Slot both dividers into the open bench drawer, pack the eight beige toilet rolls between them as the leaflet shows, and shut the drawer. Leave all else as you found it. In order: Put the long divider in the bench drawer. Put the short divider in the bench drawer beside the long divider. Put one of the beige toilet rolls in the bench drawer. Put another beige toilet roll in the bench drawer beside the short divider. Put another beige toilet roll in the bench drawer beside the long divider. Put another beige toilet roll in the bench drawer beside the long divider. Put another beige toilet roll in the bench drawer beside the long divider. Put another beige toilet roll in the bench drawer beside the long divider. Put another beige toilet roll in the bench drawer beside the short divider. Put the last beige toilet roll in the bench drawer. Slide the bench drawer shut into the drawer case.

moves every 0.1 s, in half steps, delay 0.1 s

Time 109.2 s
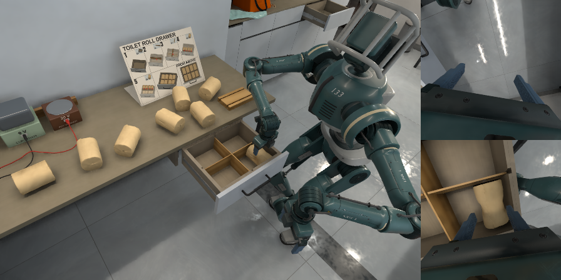C547 R581737468505598520580484558067e563666529 L585715355498600500515500401110e660668344

R466444547496512501500
R455454562496518501504
R451458567496520501500
R451458567494520502505
R449460568494518502500
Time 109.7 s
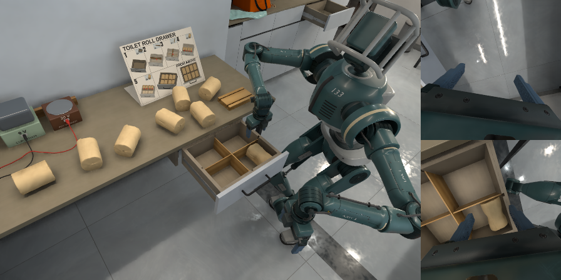C547 R570721483506599515588487546081e565656552 L585715355498600500515500401110e660668344

R449460568494518502505
R449458571495520503500
R449458571495520503503
R450466570497522502500
R449474571497526502500
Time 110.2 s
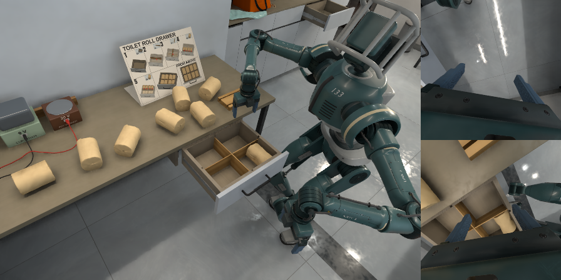C547 R558710500506599508595492531091e571652569 L585715355498600500515500401110e660668344

R448484573498530504500
R447492579498532504503
R448496581498534504500e533496543
R447496579499534506500 Le500498500
R449492578499534506500
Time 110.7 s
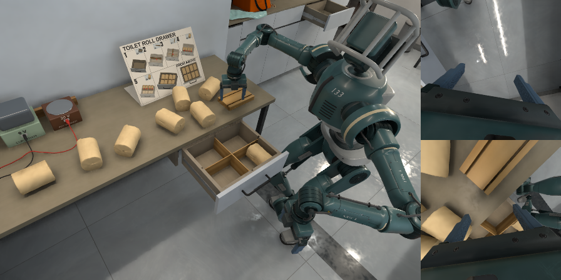C547 R543706521505600504600495503094e580651584 L585715355498600500515500401110e659668344

R449494578499534506503
R447498579498536504500
R447496579498536504500
R449498578499534506500
R453502573499530506500
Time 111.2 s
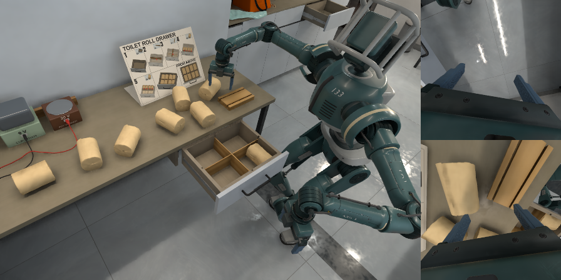C547 R528705543502600501595499470097e587651590 L585715355498600500515500401110e660668344

R459518561499520503500
R469532543501510502504
R481540525501504502500
R488542515
R494540506500500500497
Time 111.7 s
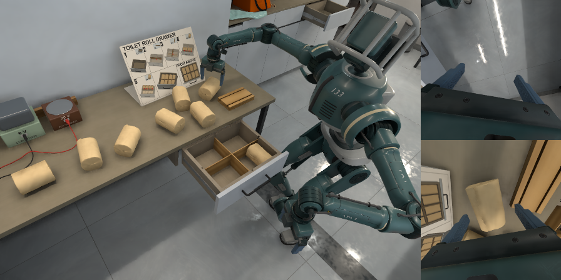C547 R518712558499600500589501454101e587655591 L585715355498600500515500401110e660668344

R498538501
R499528498
R499520498
hold
hold
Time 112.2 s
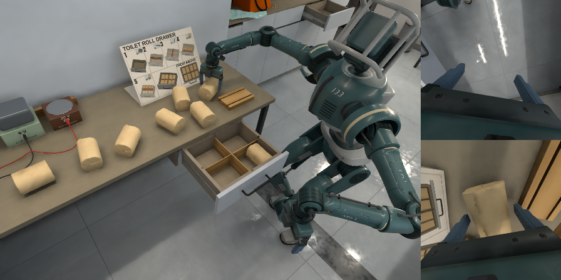C547 R517719559499600500589500454098e586657590 L585715355498600500515500401110e660668344

R500500500
hold
R500500500500500500497
R500500500500500500496
R500500500500500500508
hold
R500500500500500500497
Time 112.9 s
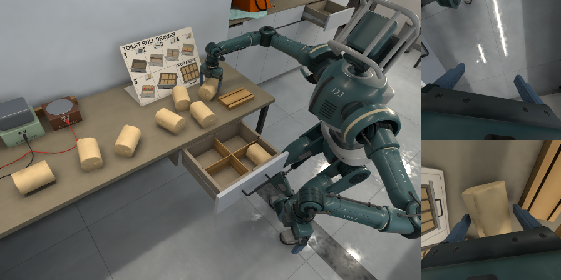C547 R517720559499600500589501455095e586657590 L585715355498600500515500401110e660668344

hold
R500500500500500500497
hold
R500500500500500500497
hold
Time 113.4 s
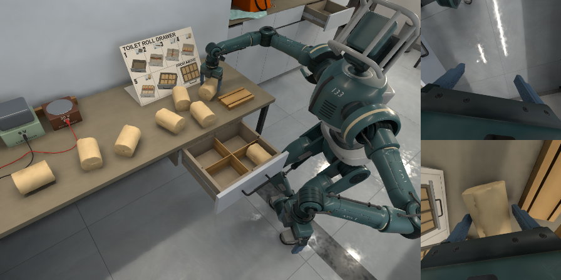C547 R517720559499600500589501455086e586657590 L585715355498600500515500401110e660668344

R500500500500500500497
hold
R499500498500500500497
hold
R500500500500500500497
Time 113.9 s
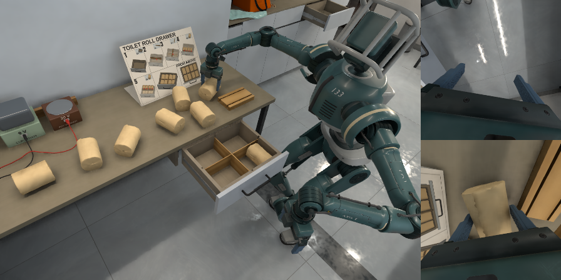C547 R517720559499600500589501455080e586657590 L585715355498600500515500401110e660668344

hold
R500500500500500500497
R500500500
R500500500500500500497
hold
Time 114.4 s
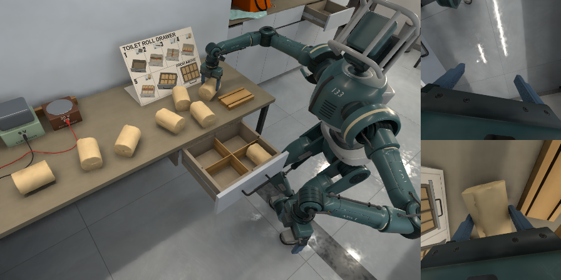C547 R517720559499600500589501455075e586657590 L585715355498600500515500401110e660668344

R500500500500500500497
hold
R500500500500500500497
hold
R500500500500500500497
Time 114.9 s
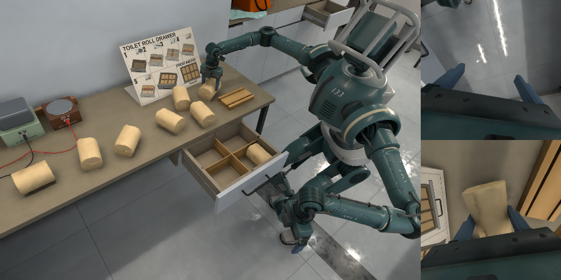C547 R517720559499600500589501455066e586657590 L585715355498600500515500401110e660668344

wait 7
R500496500
R500490500
R500482500
R502474499
R505466497
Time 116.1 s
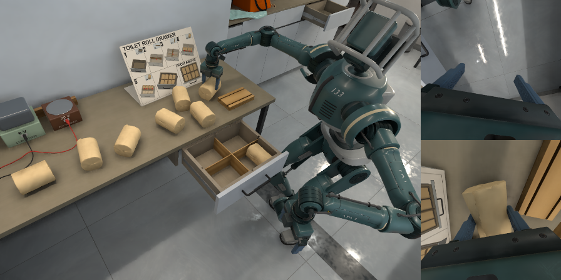C547 R517718559499600500589500455066e586657590 L585715355498600500515500401110e660668344

R507460496
R510456493
R511452491
R509462492
R507474496
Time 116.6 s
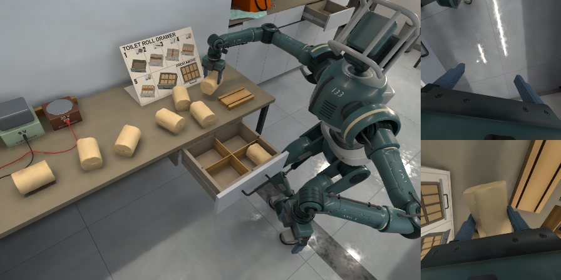C547 R520706557499600500589501455066e587653591 L585715355498600500515500401110e660668344

R503488498
hold
hold
hold
hold
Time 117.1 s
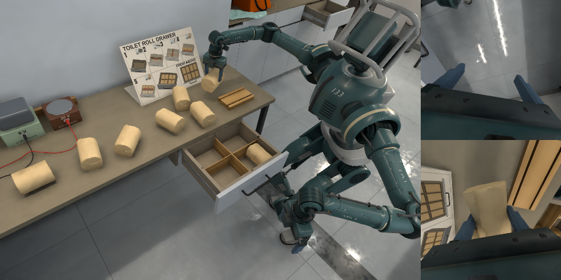C547 R520703556499600500589501455066e588652591 L585715355498600500515500401110e660668344

R510500486500494500500
R520500469500486500500
R530500451500476500500
R537502434500468500500e498494497
R545502427500464500500
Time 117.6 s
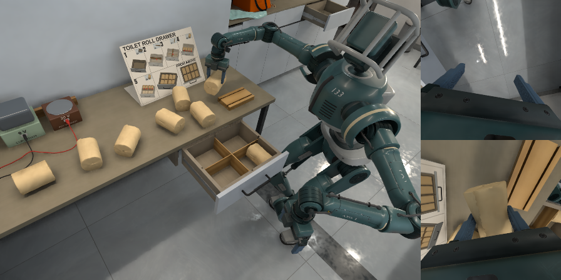C547 R524704550499600500593501464066e588652592 L585715355498600500515500401110e660668344

R547500427500464500500
R546500428500466500500
R545500427500466500500
R545500427499464498500
R546500425499464498500
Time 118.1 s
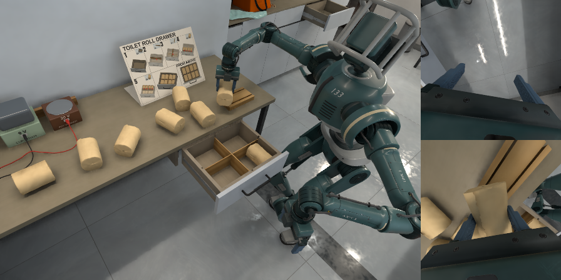C547 R538704528499600500600501501066e584651587 L585715355498600500515500401110e659668344

R546500428500466500500e477492472
R546500428500466500500
R545502427499466498500
R542504423499468498500
R534508422500476500500
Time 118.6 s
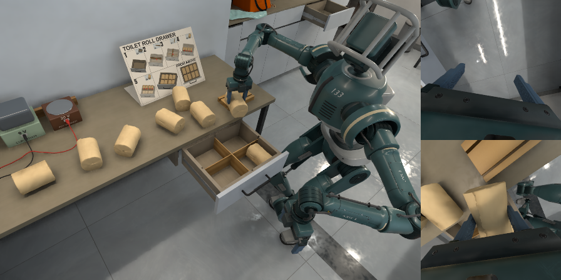C547 R550705509499600500595501530066e578650580 L585715355498600500515500401110e659668344

R529512418500480500500
R525516416499484498500e465498430
R524516414497486499500
R522516415498486501500
R522518415500484500500
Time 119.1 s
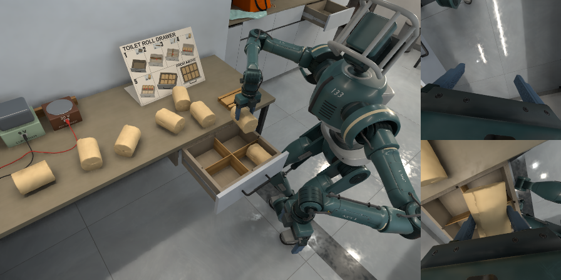C547 R559709484500600499587501549066e566651557 L585715355498600500515500401110e659668344

R522518415500484500500
R522518418498486501500
R521524431498490501500
R518530444500492500500
R514538459
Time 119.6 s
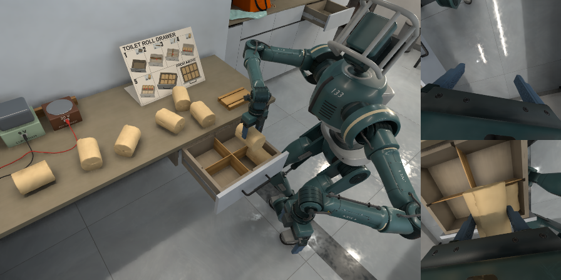C547 R565715463499600500580501560066e563654537 L585715355498600500515500401110e659668344

R511542473
R507542486
R504534492
R501526497
R500516500
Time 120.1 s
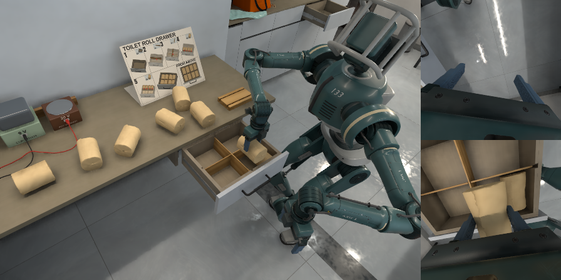C547 R567725457500600500580500561066e563660532 L585715355498600500515500401110e659668344

R500508500
hold
hold
hold
R500506500
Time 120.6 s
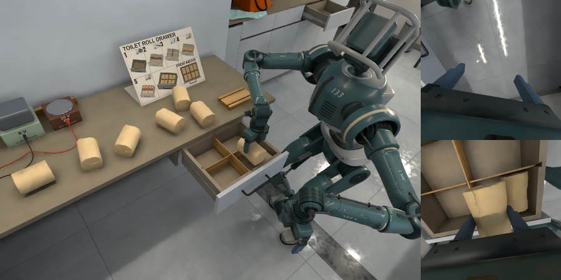C547 R567727457499600500580501561066e563661532 L585715355498600500515500401110e659668344

R500514500
R501522502
R499530503
R498534501
R500536500
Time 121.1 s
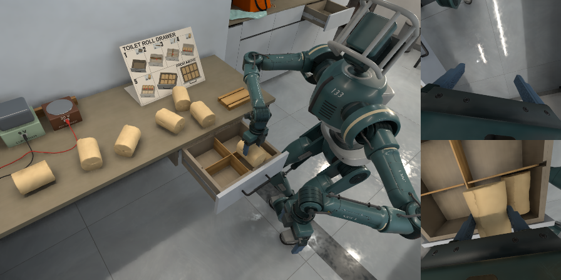C547 R567732458499600500580501561066e563663532 L585715355498600500515500401110e659668344

R501538502
R501538502498500501497
R503536501498500501508
R503534501500500500497
R502530499
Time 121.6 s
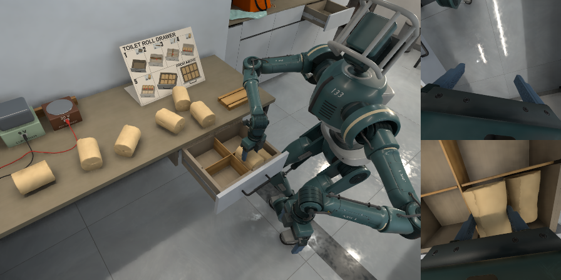C547 R567742458499600499580501561065e563669532 L585715355498600500515500401110e659668344

R500524500
R500522500
R500520500
R500516500
R500510500500500500512
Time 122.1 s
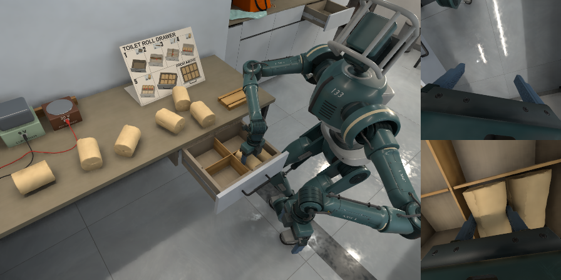C547 R567750458499600499580501561063e564674531 L585715355498600500515500401110e659668344

hold
R500500500
hold
hold
hold
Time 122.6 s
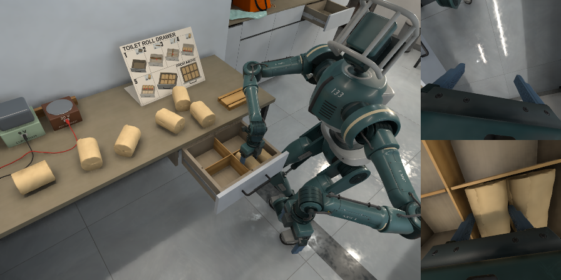C547 R567751458499600499580501561075e564674530 L585715355498600500515500401110e659668344

hold
hold
hold
R500494500
R501486502e497484499
R501476502
